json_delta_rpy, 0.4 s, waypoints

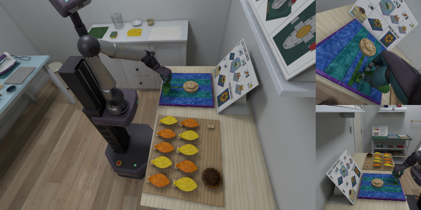R 357 219 91, 4 -8 -100, 100 2 4, 3, tips 15 35 125, 15 60 126, 7 45 62, -10 43 55, -22 42 51. Base. Camera 514 -606 883, -18 60 -78, 98 16 -11

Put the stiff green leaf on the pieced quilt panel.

{"arm": {"position": {"x": 0.1, "y": -0.1, "z": -10.3}, "rotation": {"roll": 0.1, "pitch": 0.1, "yaw": 0.2}, "grip": 0.00, "thumb": {"thumb_x": 1.5, "thumb_y": 15.4, "thumb_z": -5.4}, "index": {"index_x": 2.3, "index_y": -14.4, "index_z": -5.1}, "middle": {"middle_x": 0.0, "middle_y": 0.0, "middle_z": -0.1}, "ring": {"ring_x": -0.3, "ring_y": -0.6, "ring_z": 0.1}, "little": {"little_x": 0.4, "little_y": 0.0, "little_z": -0.1}}, "base": {"forward": -0.2, "left": -0.2, "turn_left": 0.0}}
